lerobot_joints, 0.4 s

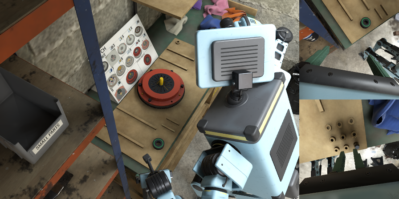R joints 132 91 -82 127 -80 103 -142, 359 -429 90, 0 0 -100, -1 -100 0, 24. L joints 149 115 -79 138 119 -93 -16, 288 398 154, 33 -35 -88, -72 -70 0, 110. Torso joints 302. Base. Camera 89 724 1237, 31 -48 -82, -84 -55 0
{"right_j1.pos": 132.1, "right_j2.pos": 91.0, "right_j3.pos": -82.1, "right_j4.pos": 126.9, "right_j5.pos": -80.0, "right_j6.pos": 103.0, "right_j7.pos": -142.3, "right_grip.pos": 22, "left_j1.pos": 149.2, "left_j2.pos": 114.9, "left_j3.pos": -78.9, "left_j4.pos": 138.2, "left_j5.pos": 118.7, "left_j6.pos": -92.9, "left_j7.pos": -15.6, "left_grip.pos": 100, "t1.pos": 302.4, "forward.pos": 0.0, "left.pos": 0.0, "turn_left.pos": 0.0}

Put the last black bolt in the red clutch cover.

{"right_j1.pos": 129.9, "right_j2.pos": 96.1, "right_j3.pos": -82.9, "right_j4.pos": 126.5, "right_j5.pos": -82.4, "right_j6.pos": 100.9, "right_j7.pos": -149.2, "right_grip.pos": 22, "left_j1.pos": 149.1, "left_j2.pos": 114.8, "left_j3.pos": -78.9, "left_j4.pos": 138.2, "left_j5.pos": 118.7, "left_j6.pos": -92.9, "left_j7.pos": -15.6, "left_grip.pos": 100, "t1.pos": 302.4, "forward.pos": 0.0, "left.pos": 0.0, "turn_left.pos": 0.0}
